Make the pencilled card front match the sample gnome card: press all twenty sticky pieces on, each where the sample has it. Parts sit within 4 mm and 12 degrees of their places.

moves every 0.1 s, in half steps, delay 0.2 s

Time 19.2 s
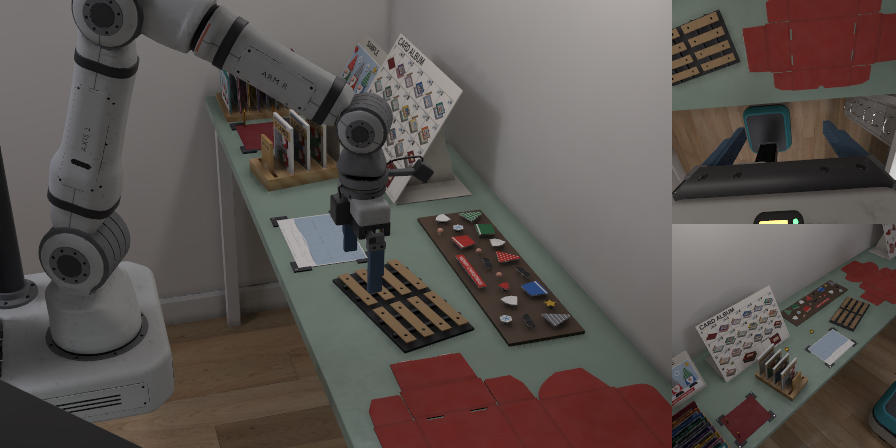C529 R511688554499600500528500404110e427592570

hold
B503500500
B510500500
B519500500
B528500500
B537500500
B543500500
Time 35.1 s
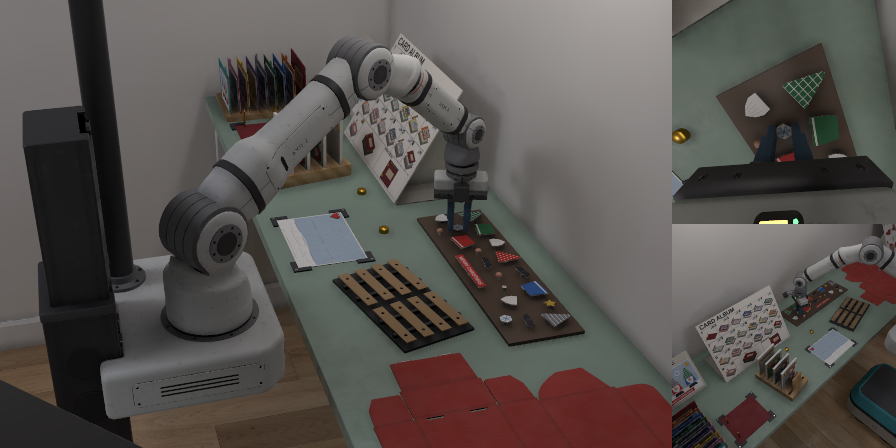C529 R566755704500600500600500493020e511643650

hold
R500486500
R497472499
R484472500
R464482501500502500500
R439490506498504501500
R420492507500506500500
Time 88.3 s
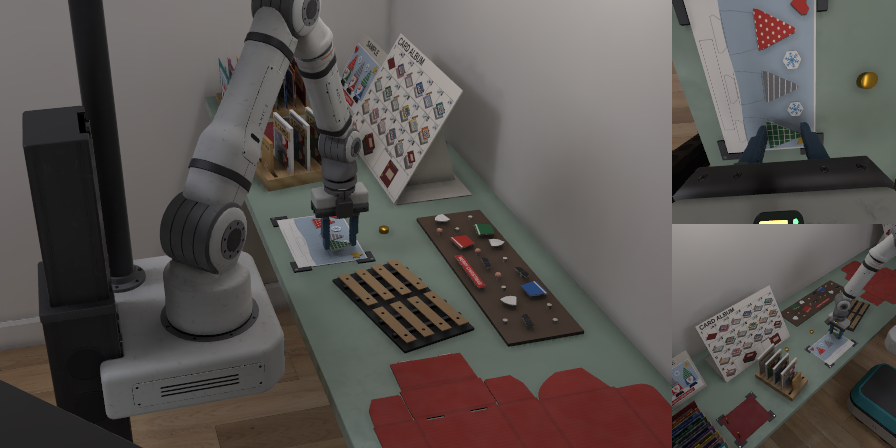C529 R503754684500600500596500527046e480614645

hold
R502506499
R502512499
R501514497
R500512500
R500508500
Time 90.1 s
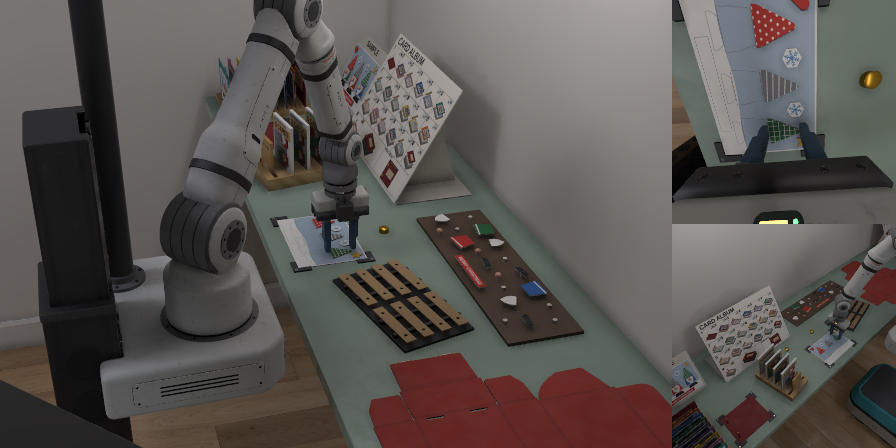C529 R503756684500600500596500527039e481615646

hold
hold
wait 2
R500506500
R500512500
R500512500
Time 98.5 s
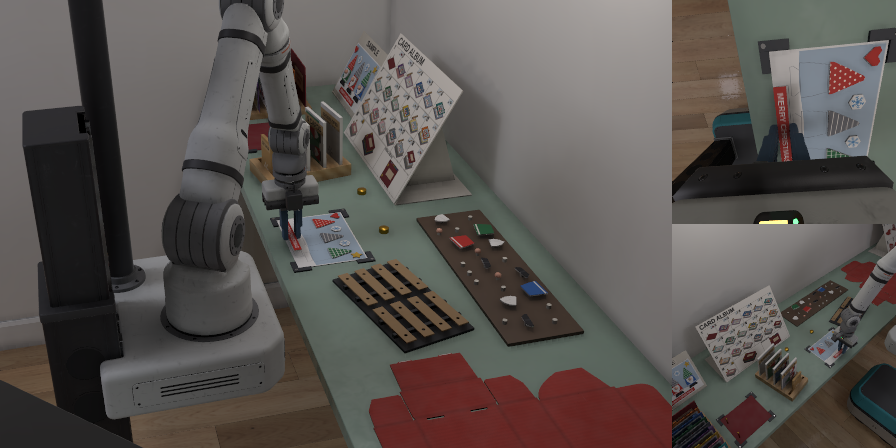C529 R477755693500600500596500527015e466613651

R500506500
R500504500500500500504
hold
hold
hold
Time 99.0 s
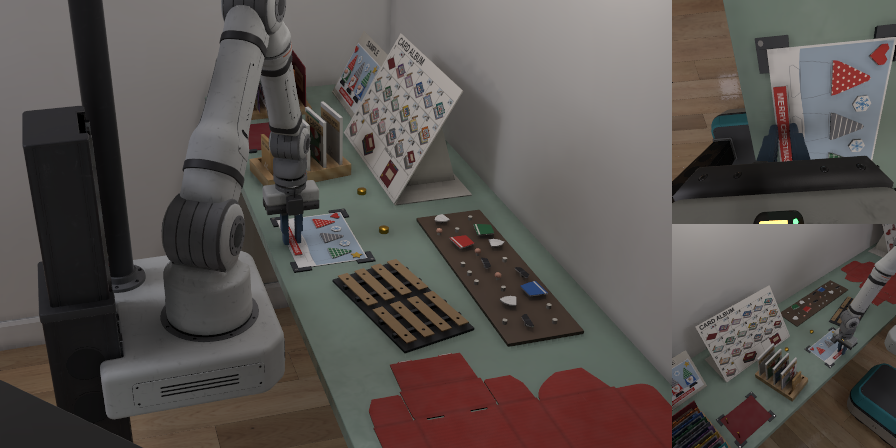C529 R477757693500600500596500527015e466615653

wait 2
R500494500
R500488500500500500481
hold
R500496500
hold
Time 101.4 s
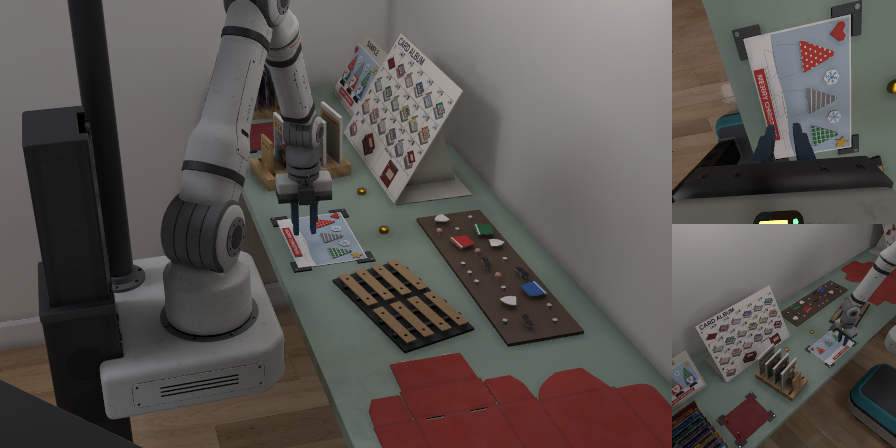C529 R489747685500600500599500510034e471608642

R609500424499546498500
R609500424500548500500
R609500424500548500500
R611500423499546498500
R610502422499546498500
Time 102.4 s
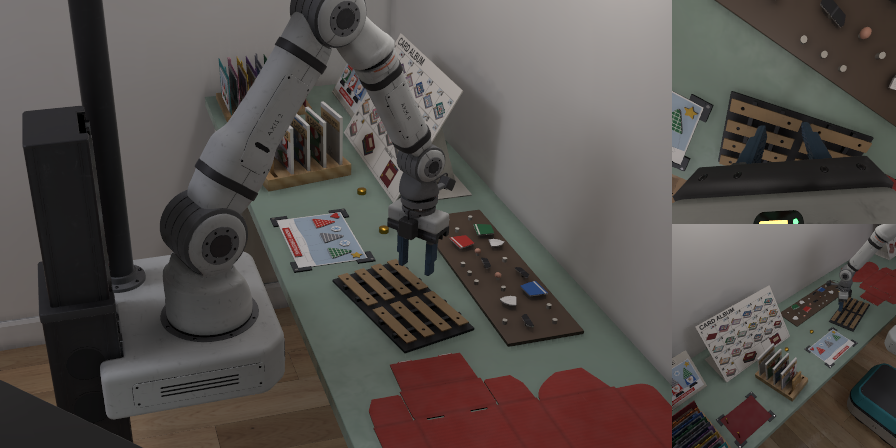C529 R545747646499600500574501433050e501610619

R610500422500548500500
R609500424500546500500
R606500426499544498500
R598500433499542498500
R581502444499534498500
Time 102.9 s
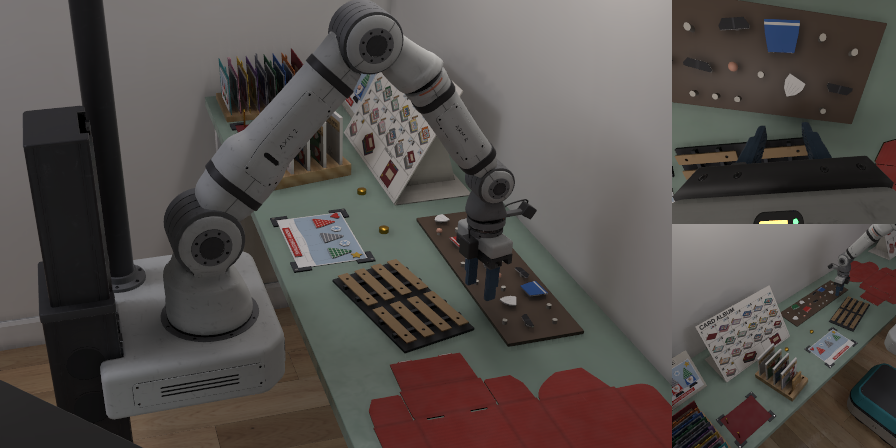C529 R573747626500600501540501408050e515617608

R563504457499526498500
R539506472499516498500
R520508487500510500500
R507506496
R502504499
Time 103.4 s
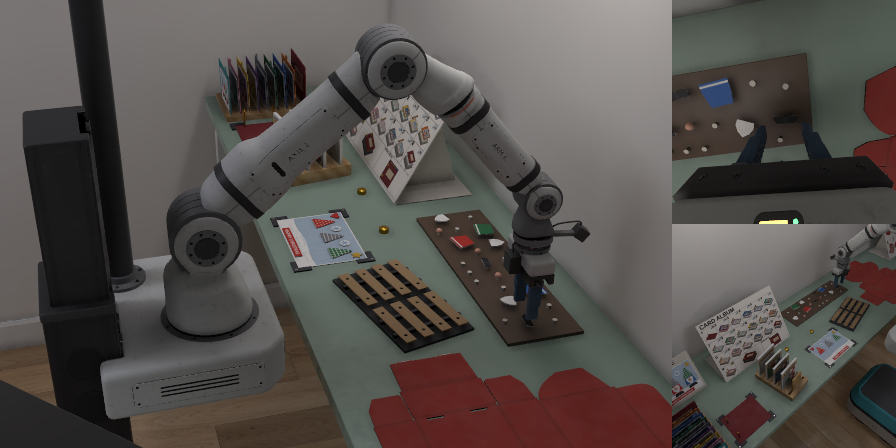C529 R588748616500600500519500402050e522624603

hold
R500502500
hold
hold
hold
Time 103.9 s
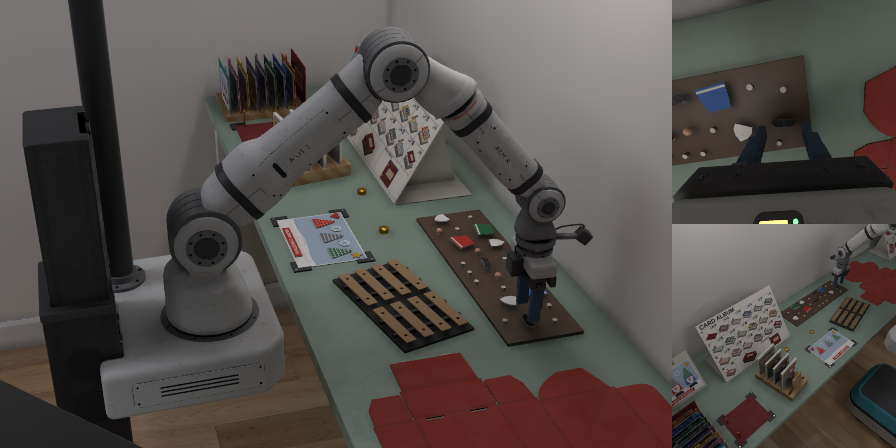C529 R588749616500600500519500402050e523624603

R497510499
R497522499
R497528499
R500524500
R500516500
R500508500
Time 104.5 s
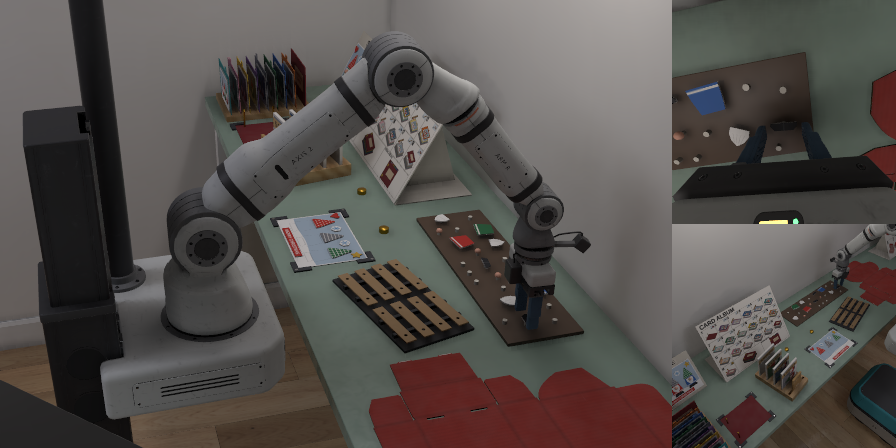C529 R588754616500600500519500402050e525627603

hold
hold
R500500500500500500488
hold
hold
hold
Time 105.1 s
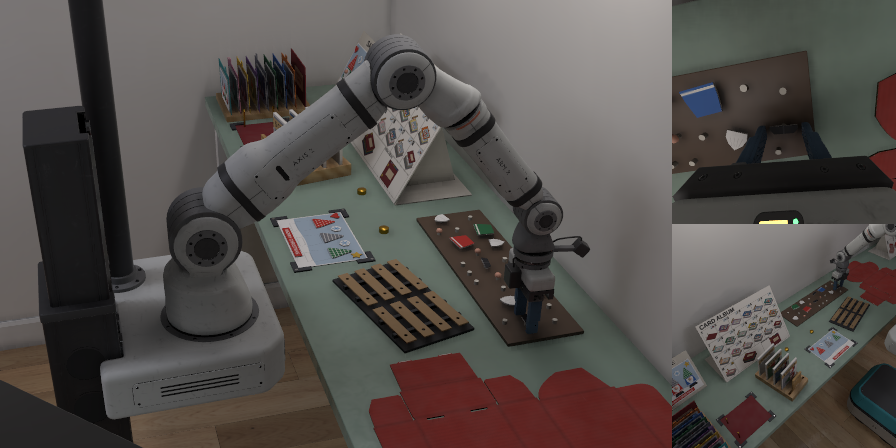C529 R588755616500600500519500402043e526628603

hold
R500498500500500500497
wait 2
R498500501
R498498501
R500486500
R496474502500498500500
R481474515500486500500
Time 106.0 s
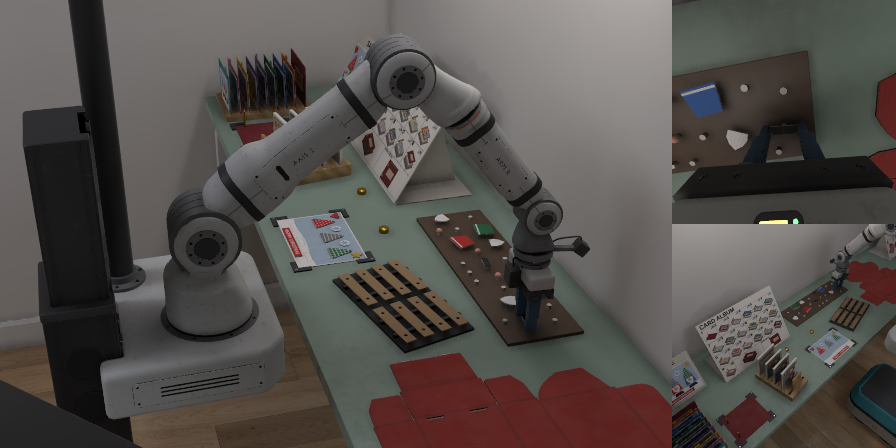C529 R588754616500600500519500402039e525627603

R461484533500468500500
R437490555499446498500
R415494574497428499500
R401494586498418501500
R396498589500414500500
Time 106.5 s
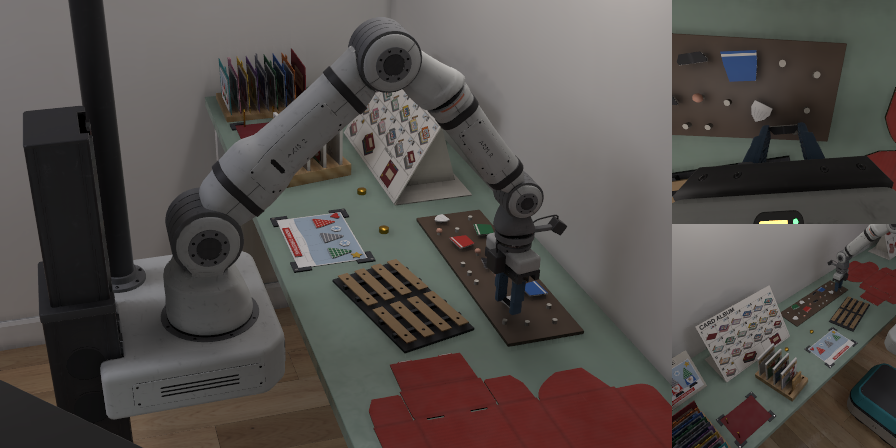C529 R575750627500600500553499415039e517620609

R396500589500412500500
R396500589501412502500
R397500591501412502500
R396500589500412500500
R394500590500412500500
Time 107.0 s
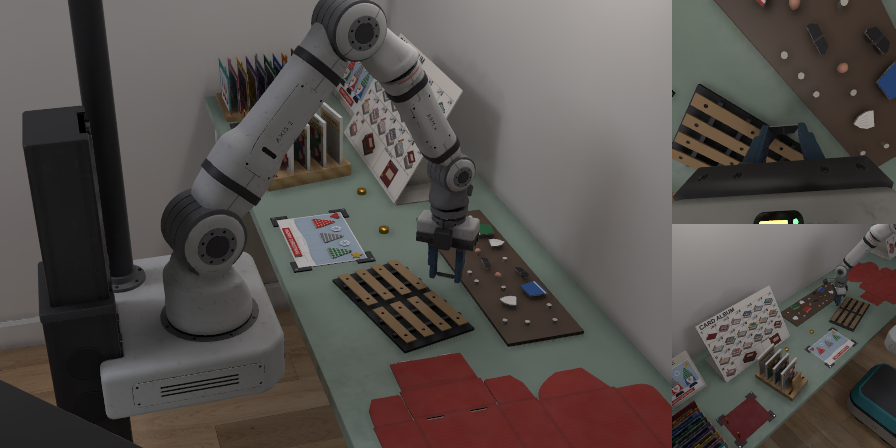C529 R548749650500600500598500479039e504613622

R394500590500412500500
R397500591501412502500
R395500592499414503500
R395500592500414500500
R395500592500412500500
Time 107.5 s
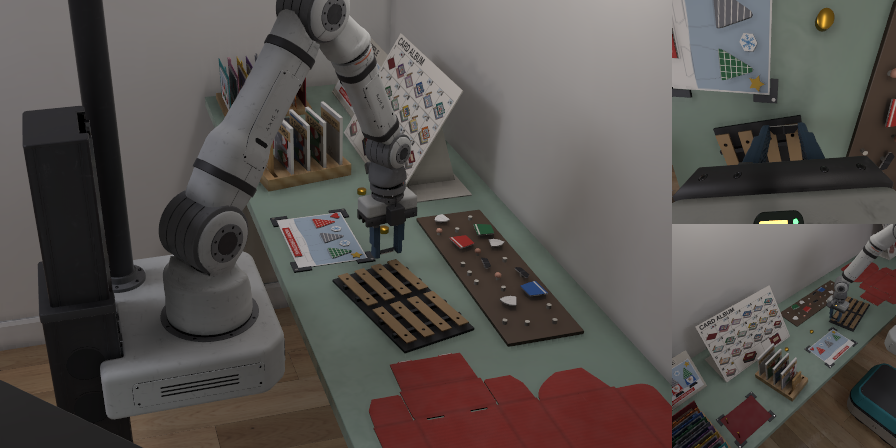C529 R521749673500600500583500556039e489611636

R396500589501412502500
R397500591501412502500
R397500591501412502500
R398500588500416500500
R413504575500428500500
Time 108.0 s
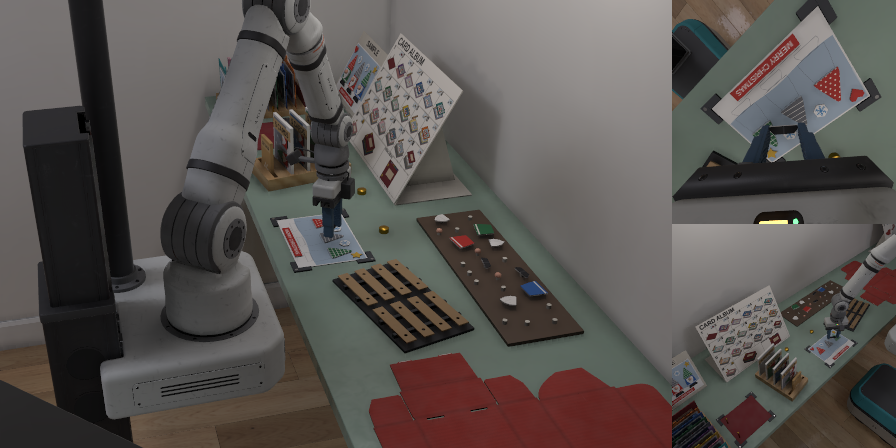C529 R493750697500600500517500599039e473614648

R432510560501444502500
R459518538501466502500
R479520520501482502500
R493516508
R499510503
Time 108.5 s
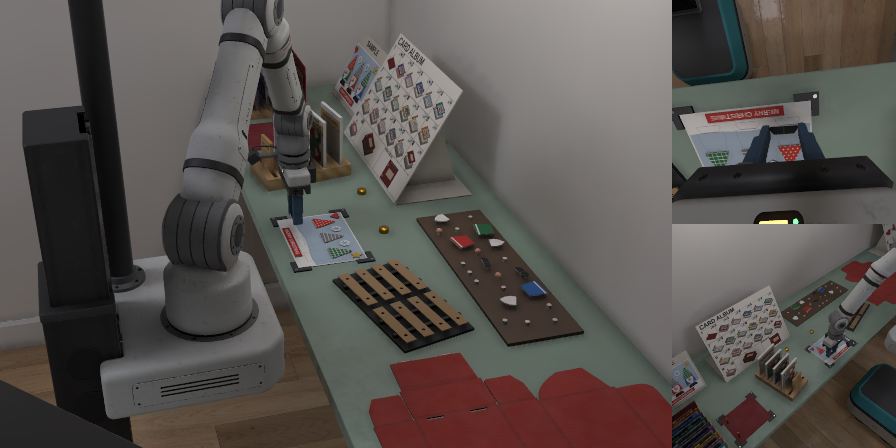C529 R478753710500600499473501596039e465619657

R500506500
hold
hold
hold
R503506501
R503512501500498500500
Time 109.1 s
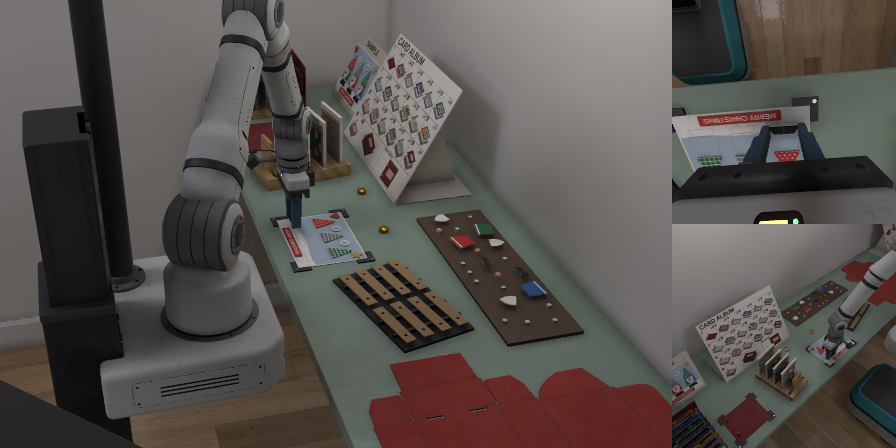C529 R478754710500600500473500596039e465620658

R503514501
R501510502
R500506500
R500504500502500499504
hold
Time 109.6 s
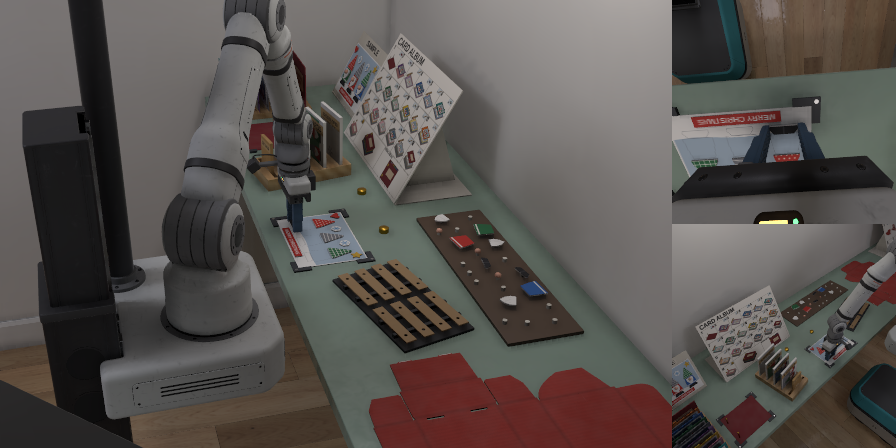C529 R478757710500600500472500596039e466621659

R500500500500500500500
R500500500
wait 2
R500494500
R500488500500500500471
R500488500
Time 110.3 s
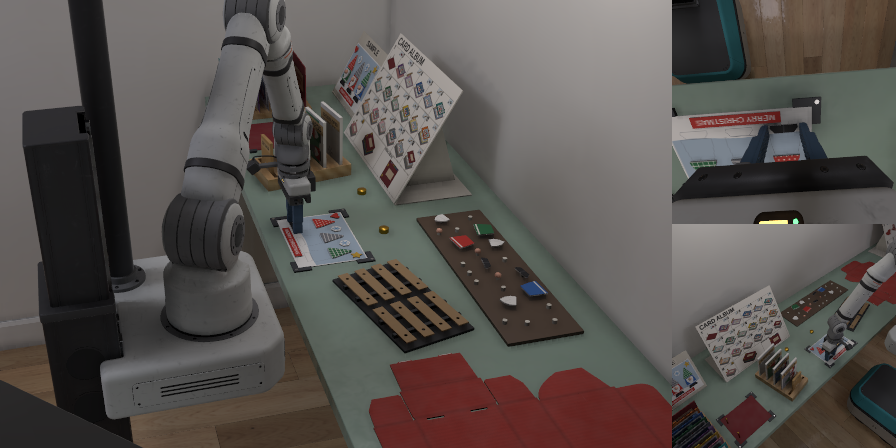C529 R478757710500600500472500596043e466621659

hold
R500500500
hold
hold
hold
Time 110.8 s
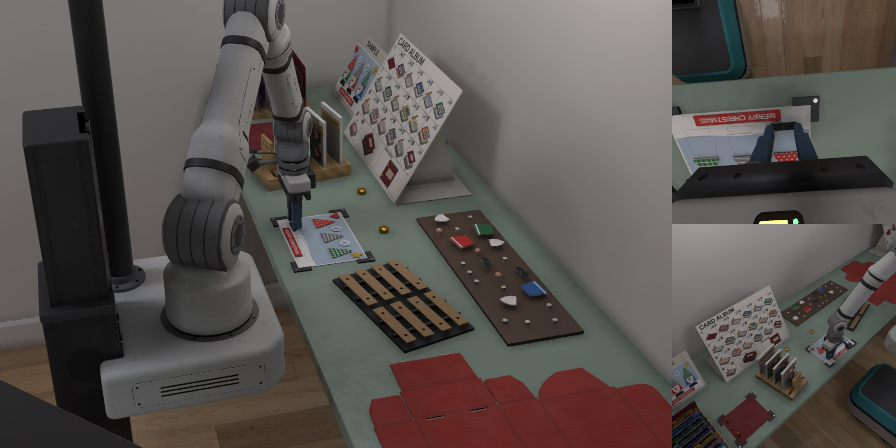C529 R478756710500600500472500596019e465620658

R500506500
R500512500
R500512500
R500508500
hold
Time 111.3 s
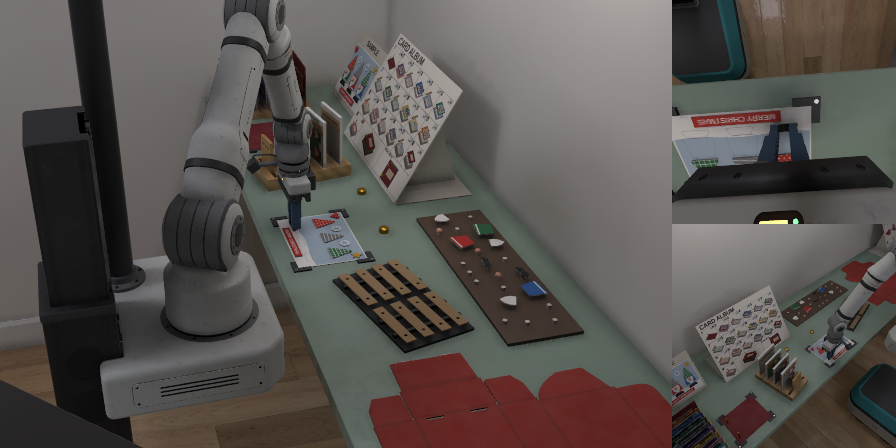C529 R478757710500600500472500596014e466621659

hold
R500498500
R504486498500504500536
R522466490500516500500
R546452480500532500500
R577458465500554500500
R602470453500574500500
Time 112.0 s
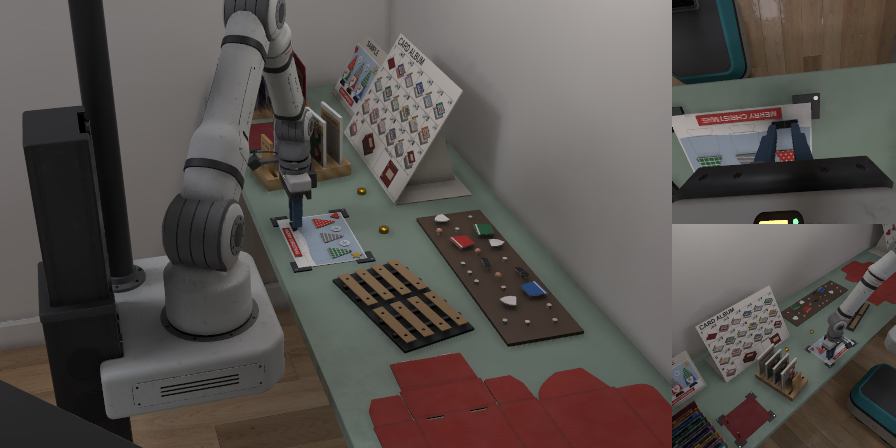C529 R481752709500600500479500598029e467617655

R617484447500586500500
R622494447500590500500
R622500447500590500500
R623500446500588500500
R622500444498588501500
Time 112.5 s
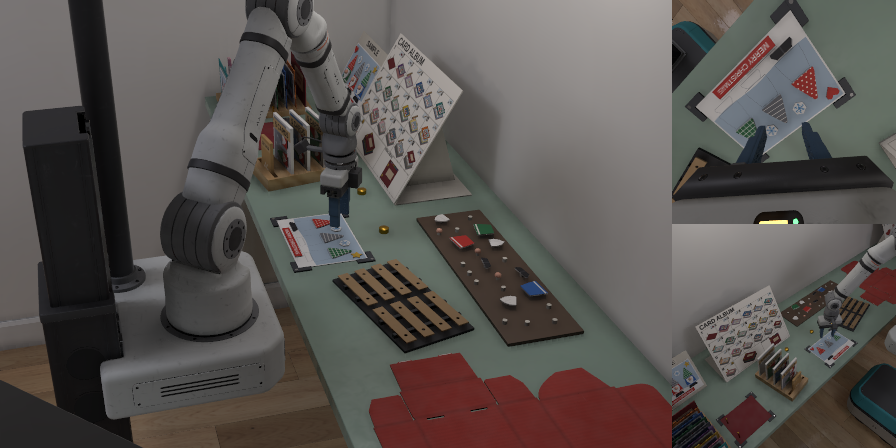C529 R509747697500600500548500588050e482615645

R622500444498590501500
R622500444499590498500
R623500446499588498500
R623500446499588498500
R623500446500590500500
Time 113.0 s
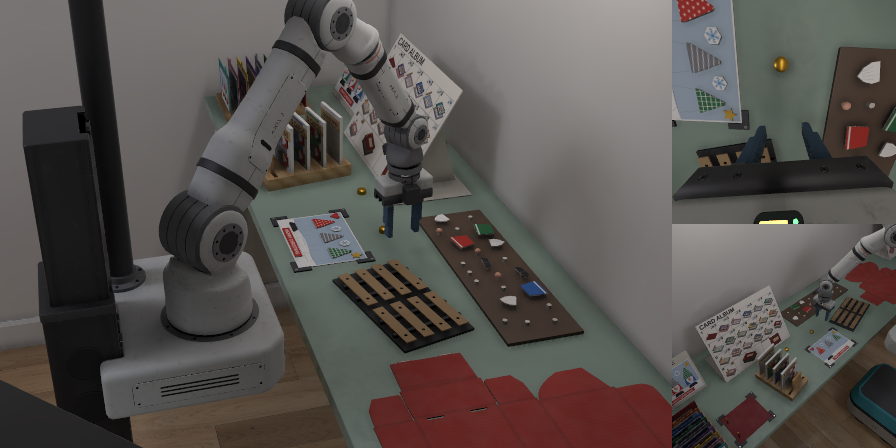C529 R541747682500600500597500525050e499619637

R621498445500590500500
R621498445500588500500
R621500445499588498500
R617500447499586498500
R600502457501574497500
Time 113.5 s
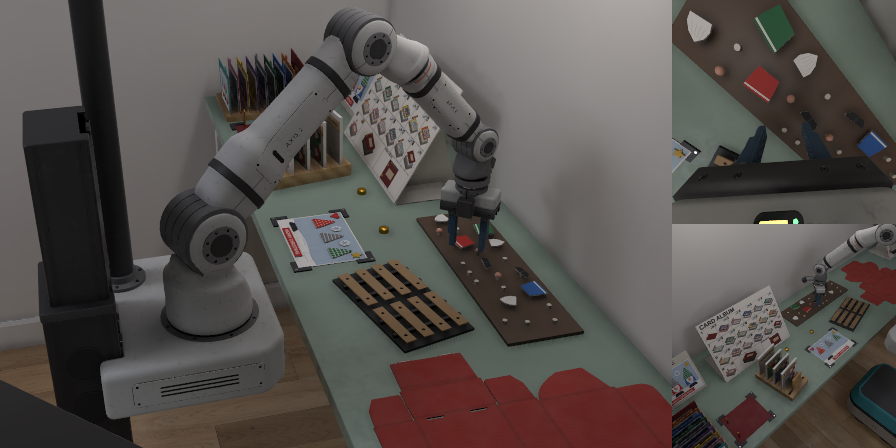C529 R573747668499600500584501446050e516628629

R577504465502558499500
R548506479500536500500
R526508488499518498500
R510506497499508498500
R502504499
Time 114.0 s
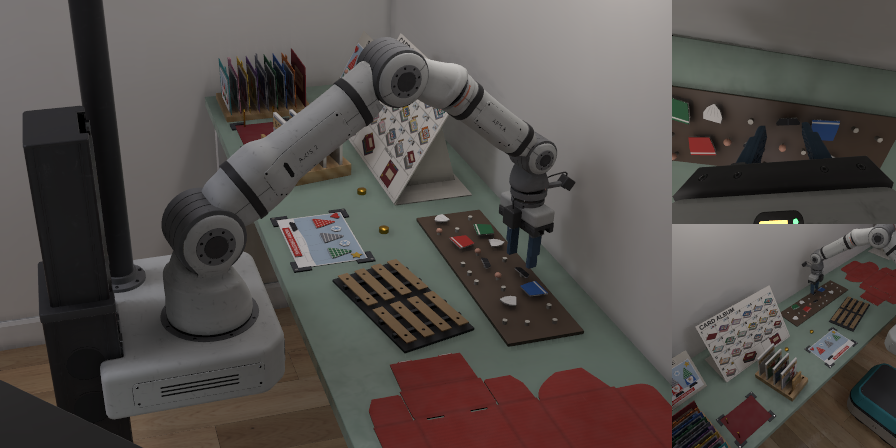C529 R594748659499600500546500411050e525637625

R500502500
R500502500
hold
hold
hold
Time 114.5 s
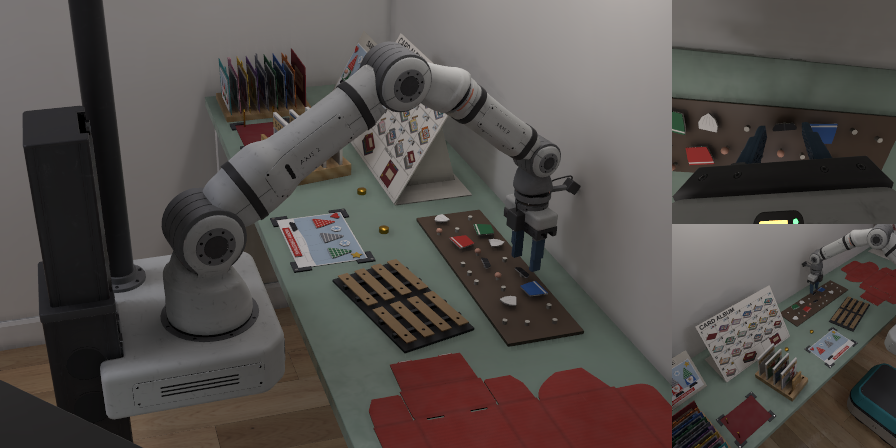C529 R595749659500600500544500410050e525638625

R497510499
R497522499
R500526500
R500522500
R500516500
R500510500
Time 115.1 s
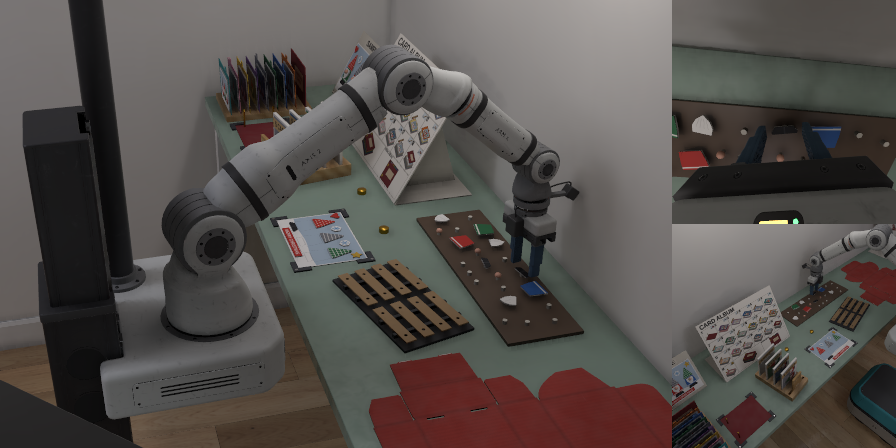C529 R595753659500600500544500410050e527640626

hold
hold
R499498498500500500487
hold
R500500500
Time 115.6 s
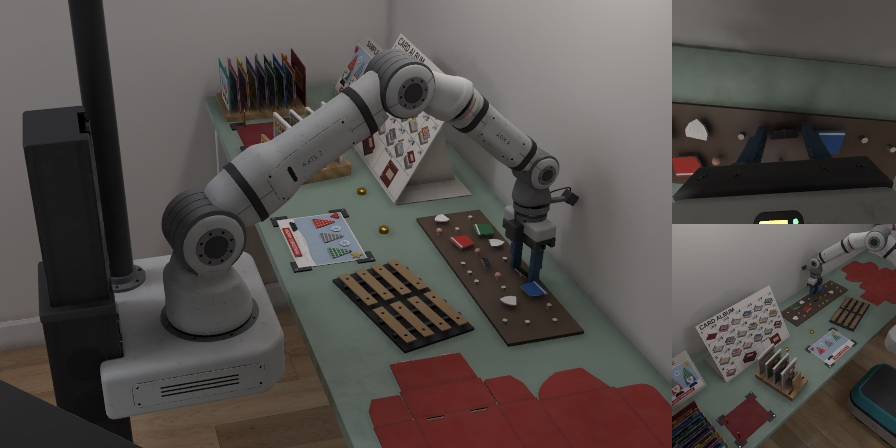C529 R595755659500600500544500410050e527641626

hold
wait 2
R500486500
R496474502
R482472505
R465482510500502500500
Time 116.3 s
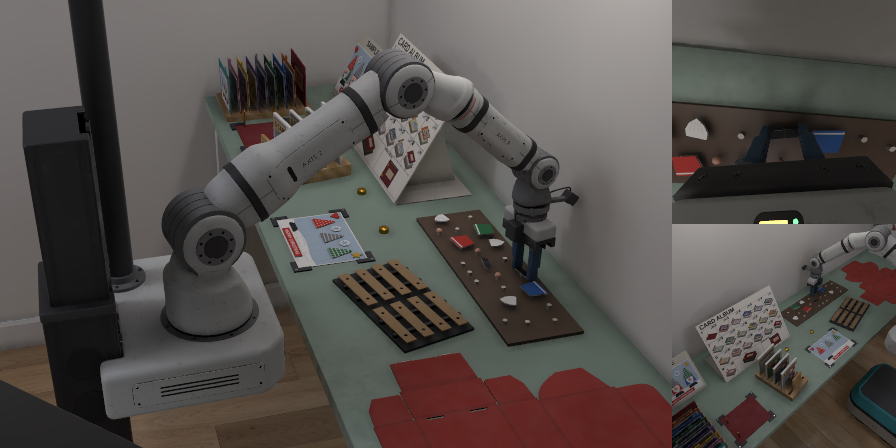C529 R595753659500600500544500410039e526639626

R443490520
R419494526500504500500
R403496530500504500500
R394498535500504500500
R390500537501504502500
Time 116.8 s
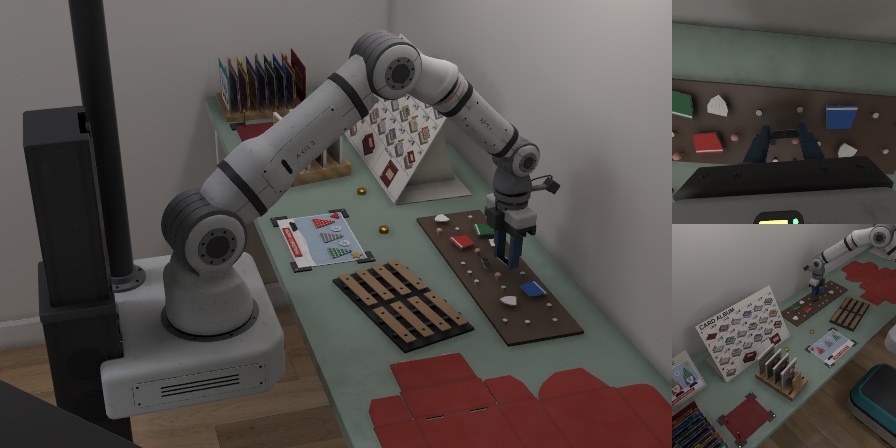C529 R580750663500600500542500409039e517629629

R389500535501506502500
R391498534
R391500534500504500500
R389500535501506502500
R389500535501506502500
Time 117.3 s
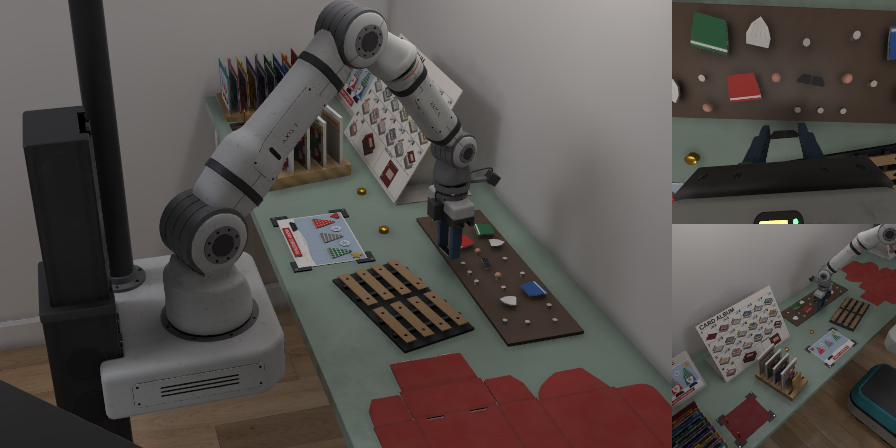C529 R552750673501600500538500408039e503620634

R391500534
R389500535500504500500
R390498537501506502500
R389500535
R391500534501504502500
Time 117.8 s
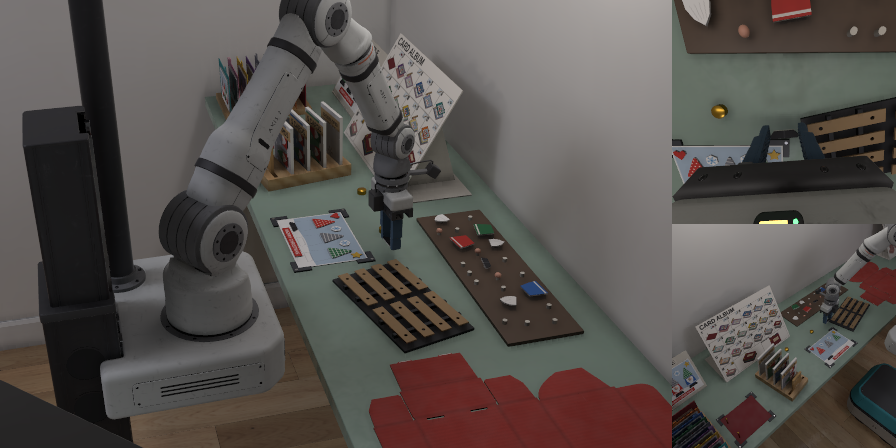C529 R523750682501600500534500406039e488614640

R391500534501504502500
R396500534501506502500
R402500533
R417504527500504500500
R436510521
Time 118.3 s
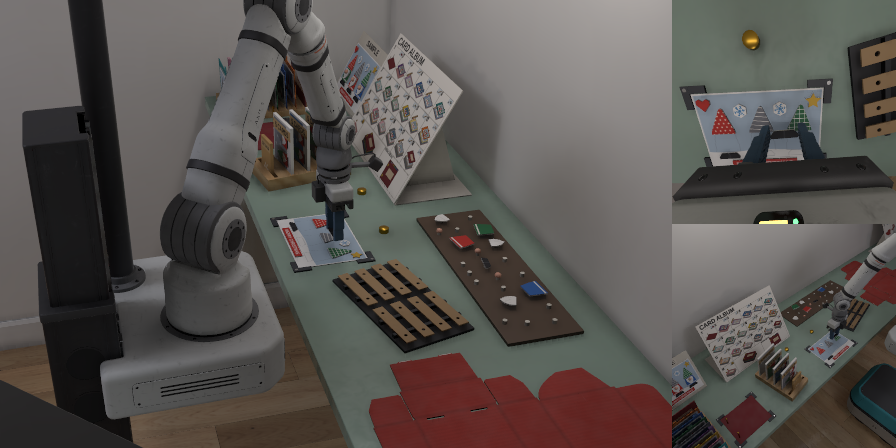C529 R495750691500600500529500404039e473612646

R461518512
R481520506
R492516502
R498508501501500502500
R500504500
